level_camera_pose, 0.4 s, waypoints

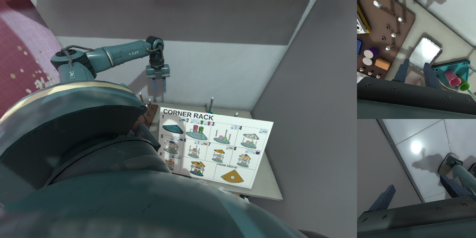R 236 939 -374, 3 100 -1, -94 3 34, 110. L -100 358 579, 0 100 0, 99 0 17, 36. Base. Head 52 46. Camera 1382, 0 72 70, 100 0 0
R559735156503600499406503534110 L475590395500600500599500517036 B500500500 E500500

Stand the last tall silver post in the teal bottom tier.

L439596414500600500600500496036
